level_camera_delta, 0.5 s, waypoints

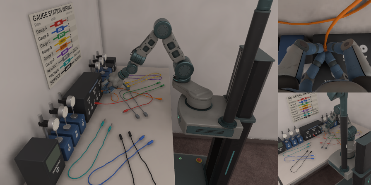R -235 647 1111, -74 66 11, -57 -54 -62, 6, tips 0 -15 156, 19 0 157, 0 9 153, -8 0 153. Base. Camera 1566, 0 52 85, 100 0 0

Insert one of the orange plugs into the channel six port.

R499499500500500502507t500495500i505500500m500504500r495500500 B500500500
